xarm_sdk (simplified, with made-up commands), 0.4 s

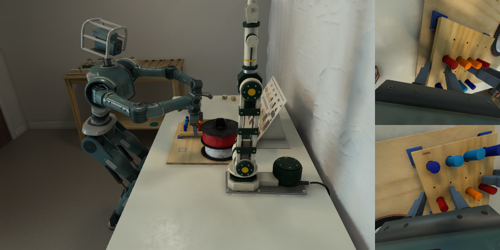R 547 -188 52, 0 22 -98, 1 98 22, 57. L 545 -43 52, 1 -39 -92, -1 -92 39, 38. Base. Camera 692 -1630 786, -12 89 -44, 99 10 -6
right.set_servo_cartesian([546.6, -187.6, 52.2, 167.3, -0.2, 179.7])
right.set_gripper_position(444)
left.set_servo_cartesian([545.3, -43.0, 52.1, 156.8, -0.6, -0.1])
left.set_gripper_position(291)
base.move(0.0, 0.0, 0.0)

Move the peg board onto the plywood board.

right.set_servo_cartesian([545.1, -177.8, 40.7, 165.5, -0.1, 180.2])
right.set_gripper_position(425)
left.set_servo_cartesian([542.5, -52.9, 40.7, 154.9, -0.7, -0.4])
left.set_gripper_position(273)
base.move(-0.1, 0.2, 0.0)
